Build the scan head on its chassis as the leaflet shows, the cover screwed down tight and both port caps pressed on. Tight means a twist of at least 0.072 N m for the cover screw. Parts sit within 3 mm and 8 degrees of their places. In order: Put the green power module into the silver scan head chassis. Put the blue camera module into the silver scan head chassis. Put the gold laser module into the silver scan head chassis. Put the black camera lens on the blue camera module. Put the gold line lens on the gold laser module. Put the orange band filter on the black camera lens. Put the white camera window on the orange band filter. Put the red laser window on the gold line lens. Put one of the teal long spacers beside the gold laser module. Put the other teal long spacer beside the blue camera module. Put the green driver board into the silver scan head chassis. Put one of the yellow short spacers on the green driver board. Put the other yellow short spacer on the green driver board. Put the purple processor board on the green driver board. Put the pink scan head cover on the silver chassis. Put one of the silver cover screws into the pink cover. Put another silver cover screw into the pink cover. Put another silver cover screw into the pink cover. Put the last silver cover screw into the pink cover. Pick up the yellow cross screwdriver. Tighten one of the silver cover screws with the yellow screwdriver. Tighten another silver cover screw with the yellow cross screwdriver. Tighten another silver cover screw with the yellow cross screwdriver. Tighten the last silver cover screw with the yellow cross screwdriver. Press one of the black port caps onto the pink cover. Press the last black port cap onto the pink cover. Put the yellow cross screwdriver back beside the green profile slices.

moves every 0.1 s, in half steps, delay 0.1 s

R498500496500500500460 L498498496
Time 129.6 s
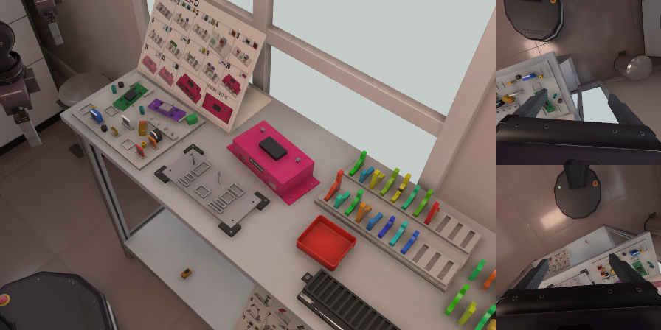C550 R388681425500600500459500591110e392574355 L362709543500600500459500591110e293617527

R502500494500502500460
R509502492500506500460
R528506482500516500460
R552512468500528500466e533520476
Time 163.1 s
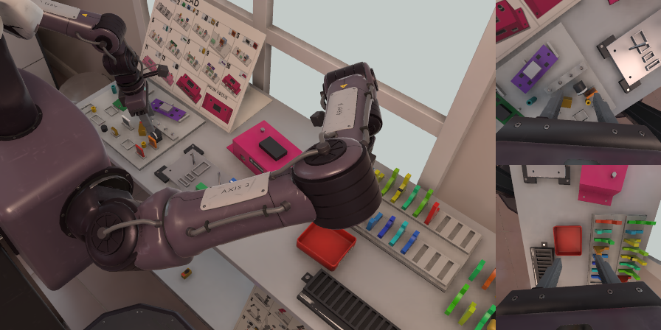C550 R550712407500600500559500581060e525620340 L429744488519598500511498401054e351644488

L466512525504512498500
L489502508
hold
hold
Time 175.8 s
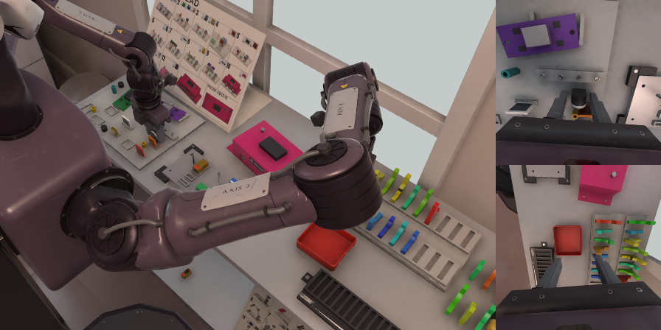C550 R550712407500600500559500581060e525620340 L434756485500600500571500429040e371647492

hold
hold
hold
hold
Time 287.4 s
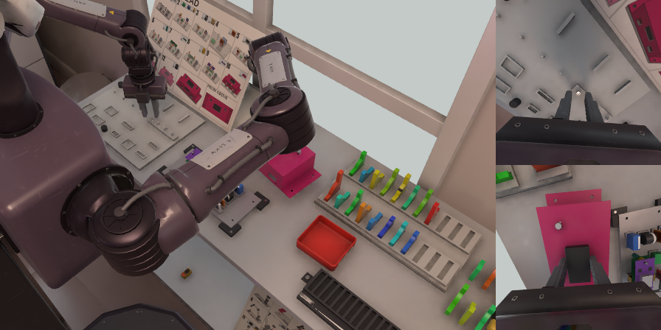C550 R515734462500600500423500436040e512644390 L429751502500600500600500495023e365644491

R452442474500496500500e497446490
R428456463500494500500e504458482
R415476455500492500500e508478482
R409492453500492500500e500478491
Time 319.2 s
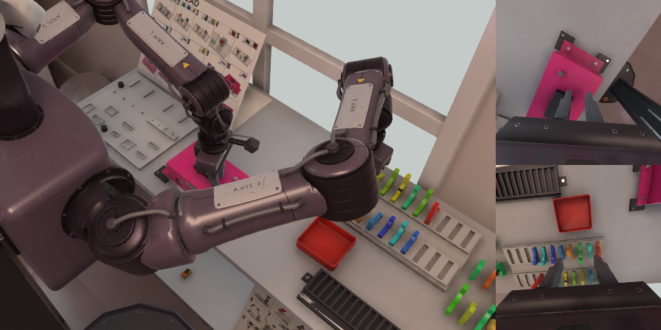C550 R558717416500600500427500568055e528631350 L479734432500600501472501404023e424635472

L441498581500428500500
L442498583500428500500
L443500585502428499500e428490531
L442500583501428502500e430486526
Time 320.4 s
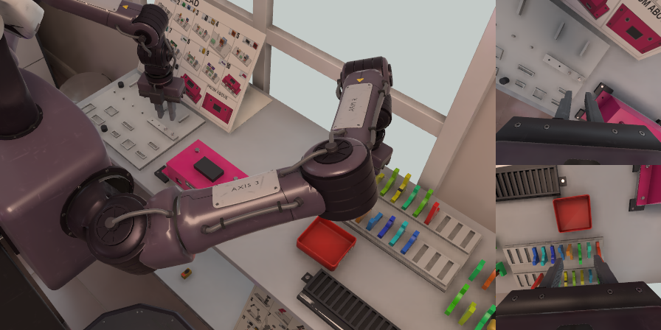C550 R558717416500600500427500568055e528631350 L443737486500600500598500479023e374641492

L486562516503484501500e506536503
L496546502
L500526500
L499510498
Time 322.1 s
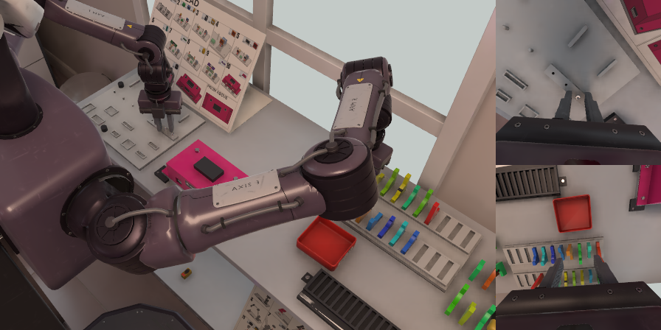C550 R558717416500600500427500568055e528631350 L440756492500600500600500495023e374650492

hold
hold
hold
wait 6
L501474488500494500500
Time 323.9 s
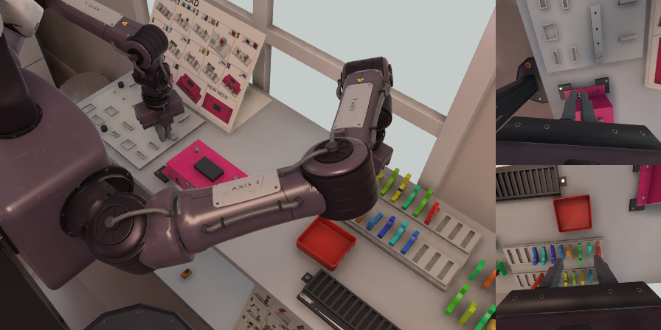C550 R558717416500600500427500568055e528630350 L445737463500600501581500558008e381642492

L506544460500472500500e541520496
L500560482498486501500
L497562495
L496546500e505538502
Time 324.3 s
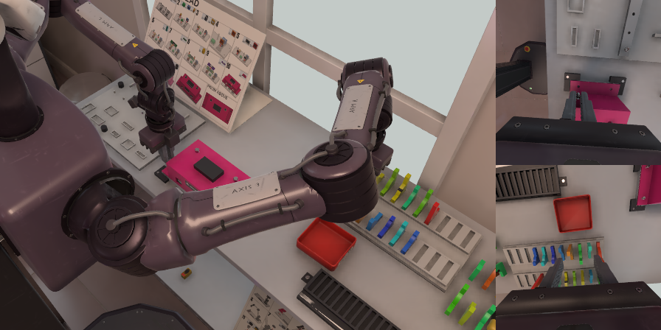C550 R558717416500600500427500568055e528631350 L446747455499600500568500573008e390645491

L497526499
L497510499
L497504499
hold
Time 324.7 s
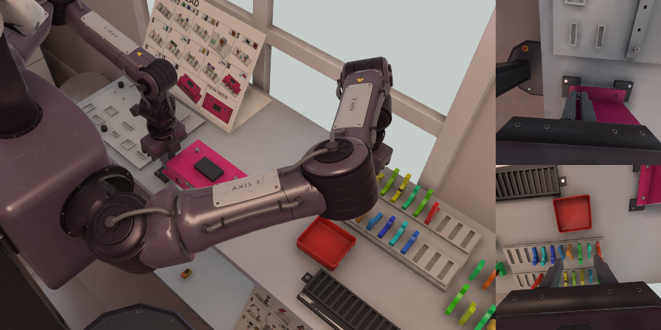C550 R558717416500600500427500568055e528630350 L446752456500600500568500573008e391650491

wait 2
L497498499
hold
L496498500
hold
L497498499
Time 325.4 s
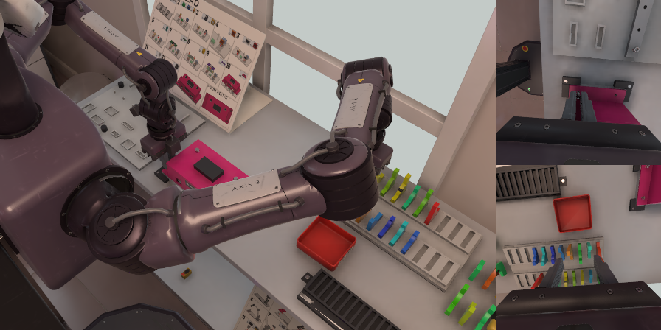C550 R558717416500600500427500568055e528630350 L446752456500600500568500573008e391650491

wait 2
L499500498
L502500499
L500502500
L497506499
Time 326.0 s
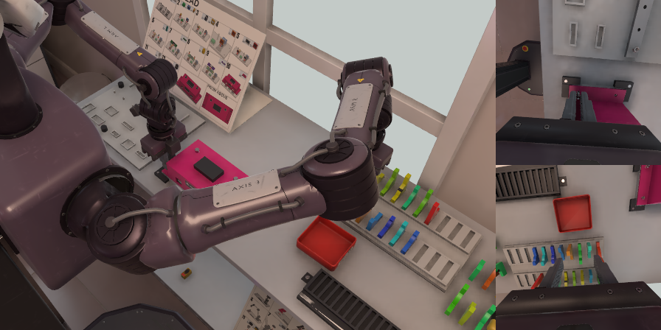C550 R558717416500600500427500568055e528630350 L446752456499600500568500573008e391650491

L497510499
L497510499
L497510499
L499508498
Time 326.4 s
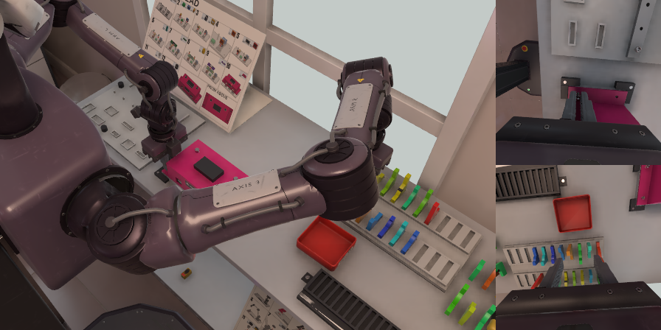C550 R558717416500600500427500568055e528630350 L446754456499600500568500573008e391651491

L499504498
hold
hold
L499500498499500498510
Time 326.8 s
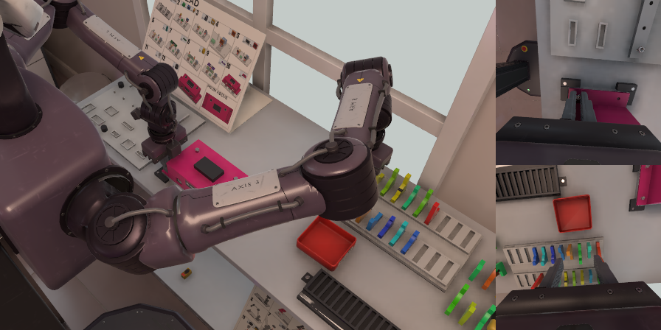C550 R558717416500600500427500568055e528630350 L446756456499600501568500573008e392652491

L499500498499500498507
hold
hold
hold
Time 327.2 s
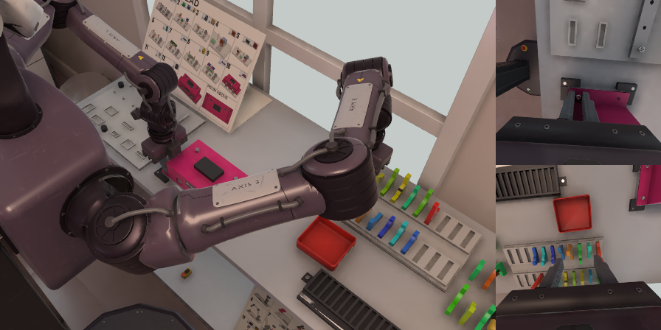C550 R558717416500600500427500568055e528630350 L446756456500600500568500573018e391652491

hold
hold
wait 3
L498486501
L498470501
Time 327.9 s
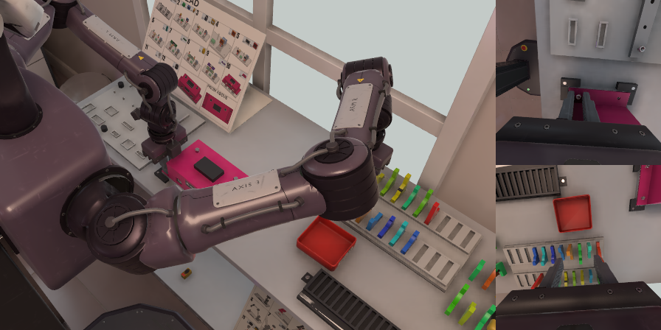C550 R558717416500600500427500568055e528630350 L446756456500600500568500573015e391652491

L498448510
L496430527
L494432560
L492450591500500500508e454466502
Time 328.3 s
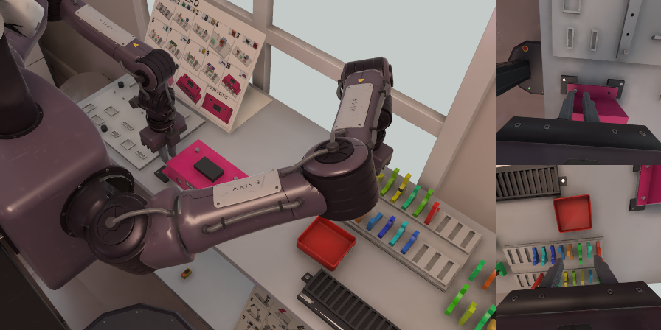C550 R558717416500600500427500568055e528630350 L446745459500600500568500573015e387647491

L493488606e469484501
L493522606
L492548579
L493556547
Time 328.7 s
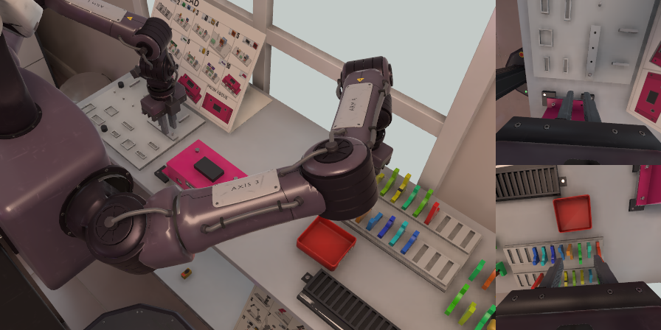C550 R558717416500600500427500568055e528630350 L445741480500600500568500573023e378643492

L497542520503500501500
L499524503
L499510498
hold
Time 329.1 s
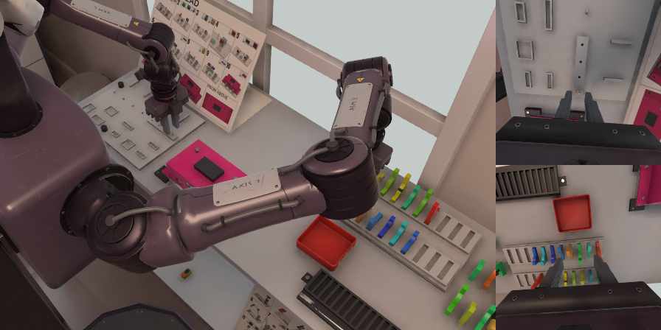C550 R558717416500600500427500568055e529630350 L445751487499600500568500573023e379647492

hold
L498508496
L498516496499498498500
L496520497
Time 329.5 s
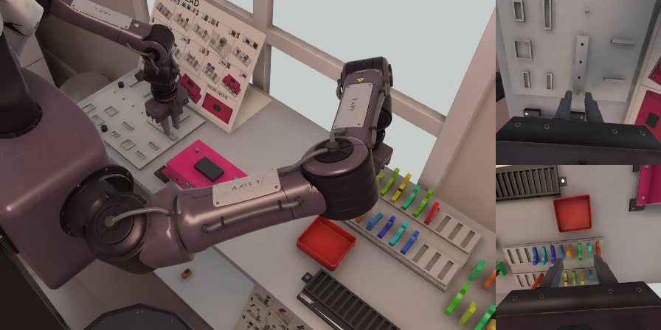C550 R558717416500600500427500568055e528630350 L445752487500600501568500573023e380648492

L497518499
L499510498
hold
hold
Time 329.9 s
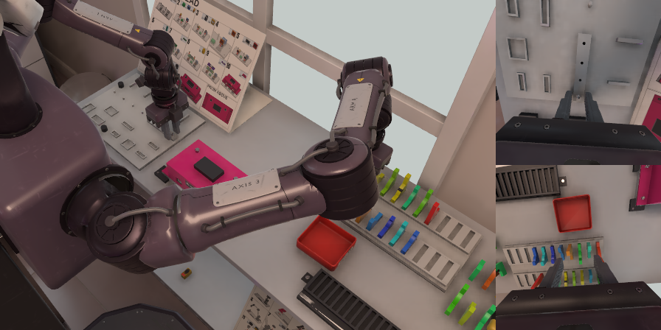C550 R558717416500600500427500568055e528630350 L445756487500600500568500573023e380650492

L497498499500500500477
hold
hold
hold
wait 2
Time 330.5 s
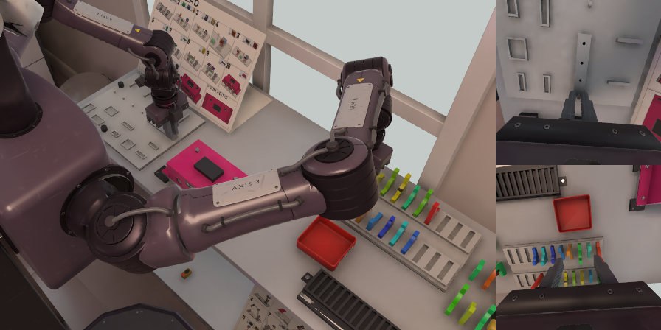C550 R558717416500600500427500568055e528630350 L445756487500600500568500573008e380650492

hold
hold
L501482497
L504462491
L522434470e517468498
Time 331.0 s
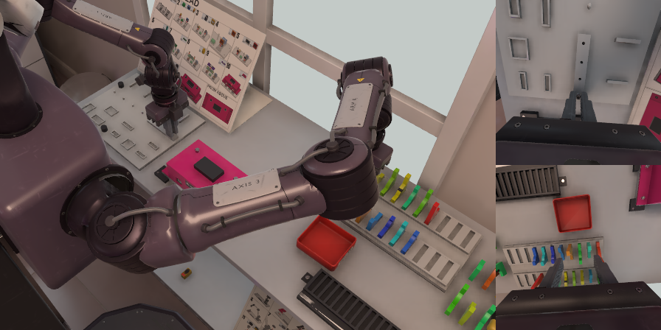C550 R558717416500600500427500568055e528630350 L445753487500600500568500574008e380649492

L541418446e542462493
L557448429501502502500e570480490
L560496425e581504486
L541538449
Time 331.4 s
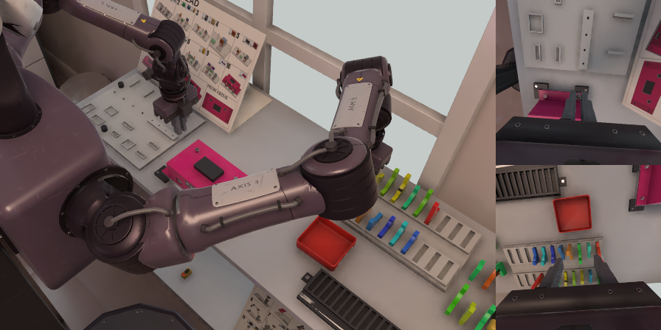C550 R558717416500600500427500568055e528630350 L455741474500600501568500573008e387643491

L516556478
L502546495
L495530498
L496512500
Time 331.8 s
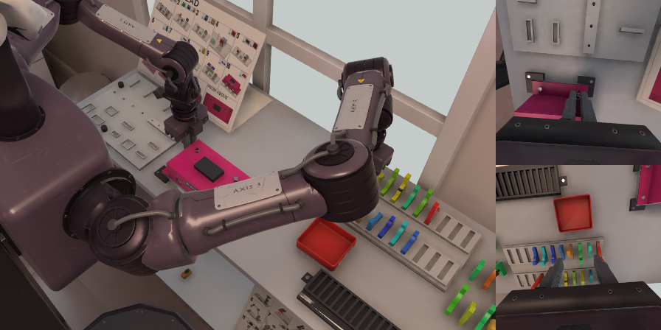C550 R558717416500600500427500568055e528631350 L459751470500600500568500573008e396649489

L497502499
hold
hold
hold
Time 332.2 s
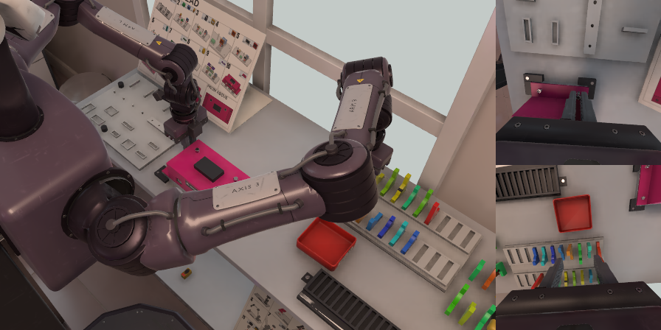C550 R558717416500600500427500568055e528631349 L459752470500600500568500573008e396650489

hold
L497500499
hold
L497504499
L498506501
L497508499
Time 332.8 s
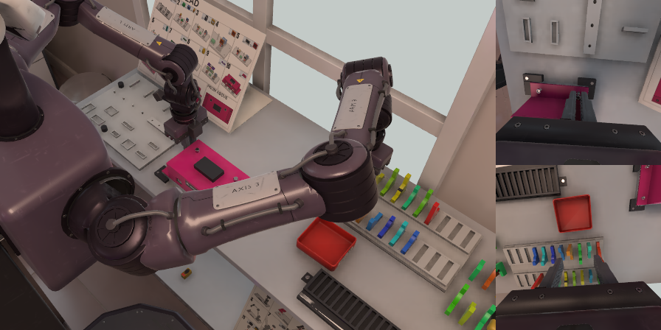C550 R558717416500600500427500568055e528631350 L459753470500600500568500573008e396650489

L497510499
L497510499
L497508499
L497504499
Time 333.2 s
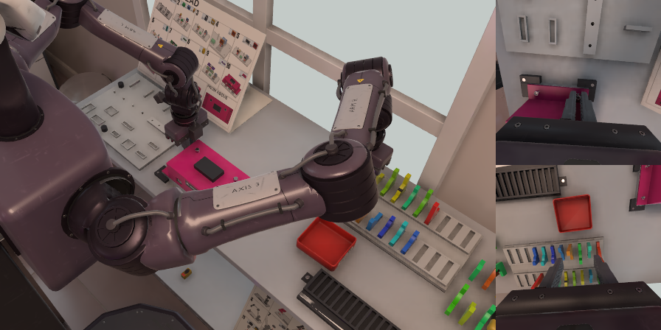C550 R558717416500600500427500568055e528631350 L459755470500600500568500573008e396651489

hold
hold
L497500499500500500510
L497500499500500500507
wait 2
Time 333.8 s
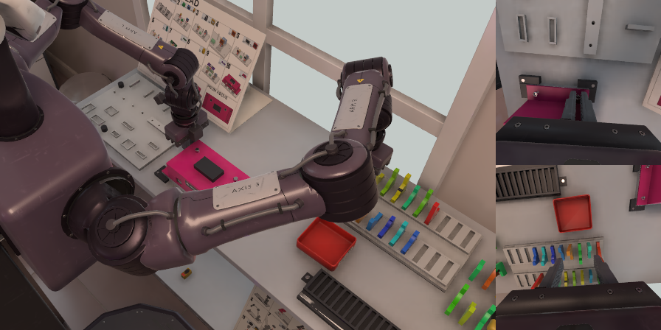C550 R558717416500600500427500568055e528631350 L459756470500600500568500573008e397652489

hold
hold
hold
hold
L497482499
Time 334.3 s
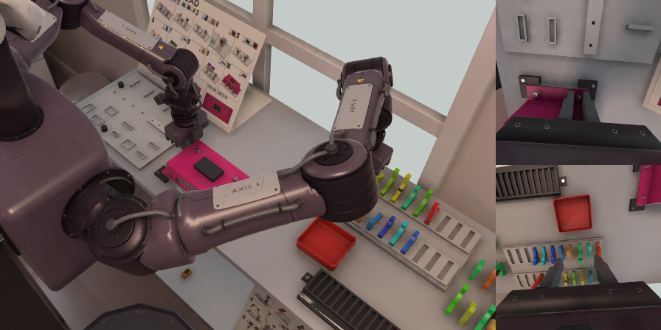C550 R558717416500600500427500568055e528631350 L459756470500600500568500573015e397652489

L497460499500500500540
L499422498e490456503
L499388498500504500500e492430498
L499370498500516500500e490402490
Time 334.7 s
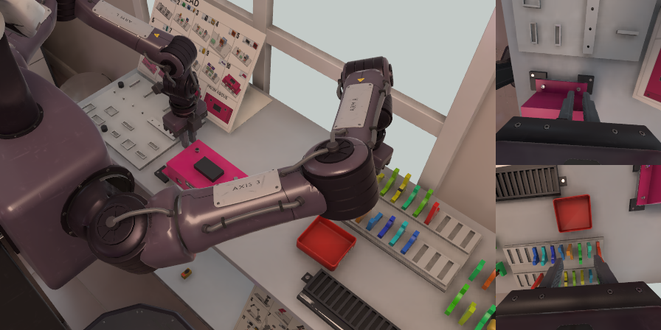C550 R558717416500600500427500568055e528630350 L459743470500600500569500573015e395647490

L497370495500532500500e491398480
L498364492500560500500e487390471
L497368490499588503500e486398465
L495380491499602503500e486416462
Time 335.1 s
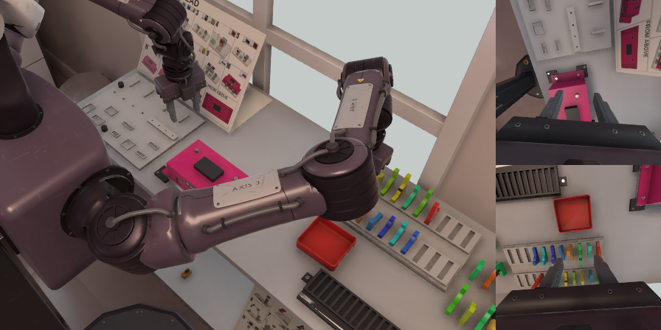C550 R558717416500600500427500568055e528630350 L459714469500600501589499545055e391624486

L495400491498606501500e487442471
L495440491500608500500e495466482
L498476492500608500500e504480486
L498496492500608500500e507484487
